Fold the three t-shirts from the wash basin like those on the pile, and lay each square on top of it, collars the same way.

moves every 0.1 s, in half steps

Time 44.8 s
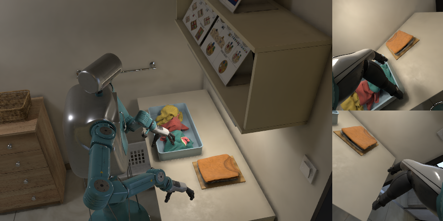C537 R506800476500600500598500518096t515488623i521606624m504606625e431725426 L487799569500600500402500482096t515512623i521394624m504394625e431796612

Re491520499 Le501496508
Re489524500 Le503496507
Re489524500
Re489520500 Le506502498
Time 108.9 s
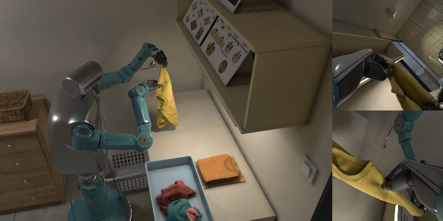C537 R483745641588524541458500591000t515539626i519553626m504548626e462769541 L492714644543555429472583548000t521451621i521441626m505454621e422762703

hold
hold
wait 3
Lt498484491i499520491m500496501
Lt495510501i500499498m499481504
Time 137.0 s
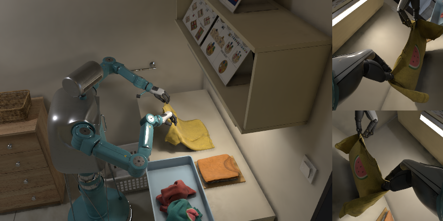C537 R504789604547586519555454570000t515539626i518553626m504548627e457773506 L493789662551586498425546547000t513462625i519449626m504450625e395749720

R540420508488480498500 L537418507514520503500
R540418508486480497500 L538416508514518503500
R537416507486480497500 L538418508514518503500
R535416507486480497500 L537420507514520503500
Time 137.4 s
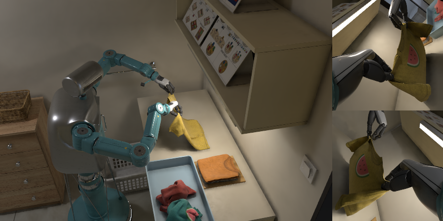C537 R512772606546587518543461581000t515539626i518553626m504548627e462759509 L501772664549587500431539561000t513462625i519449626m504450625e400735716

R535420507487480499500 L535422505514520503500
R533422506488482496500 L532422504512520502500
R524424506489484494500 L523426504512518497500
R514428503490486491500 L516430502511516496500e520480481
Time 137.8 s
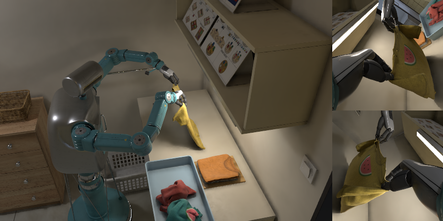C537 R518756607546587516531467589000t515539626i518553626m504548627e464747516 L508756665549587501441533574000t514462625i519449626m504450625e407730712

R509432501492486490500e500456517 L512432502512512493500
R506434500492488490500 L509432501512512493500
R507434501492488490500 L507434501510512494500
R506438504492488490500 L505438502510512494500
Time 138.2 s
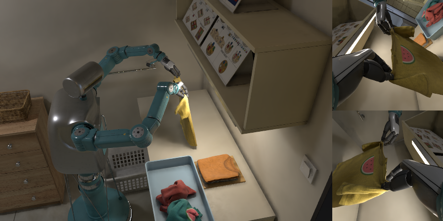C537 R520742607551585515520471594000t515539626i518553626m504548627e463738520 L510742665553585503449529581000t514462625i519449626m504450625e410726708

R503462503 L501462502
R500486500 L501484502
hold
hold
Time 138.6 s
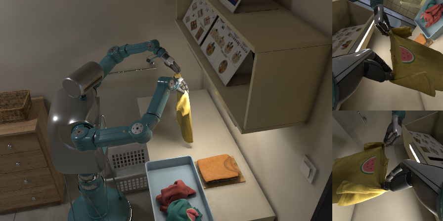C537 R521737608552584515516473595000t515539626i518553626m504548627e463735522 L511737665554584503452527583000t514462625i518449626m504450625e411725707

hold
B503500500
B514500500
B529500500
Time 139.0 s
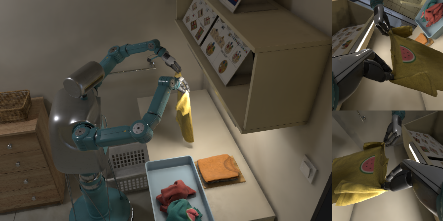C537 R522736608553584515516473595000t515539626i518553626m504548627e465735522 L512736666555584504452528583000t514462625i518449626m504450625e413725707

L507506501 B538500500
B537500501
B525500501
hold
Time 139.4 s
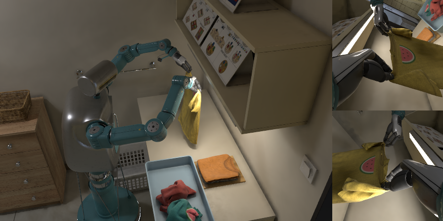C537 R539737611552584515517473595000t515539626i518553626m504548627e480735525 L528738669554584504452527583000t514462625i518449626m504450625e428725710

hold
hold
hold
hold
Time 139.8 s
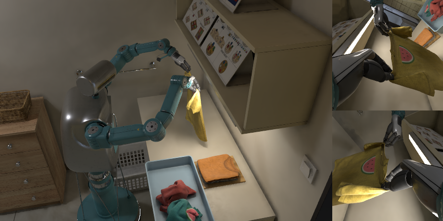C537 R537737611552584515516473595000t515539626i518553626m504548627e480735525 L527737668554584504452527583000t514462625i518449626m504450625e427725709

R502500499
hold
hold
hold
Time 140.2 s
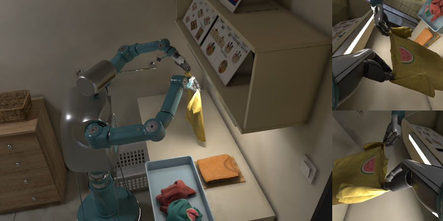C537 R537737610552584515516473595000t515539626i518553626m504548627e480735525 L527737668554584504452527583000t514462625i518449626m504450625e427725709

hold
R520504503510508494500 L519506503493492492500
R541510505520516490500 L540512508484484483500
R552516507523518488500 L554516511481482480500
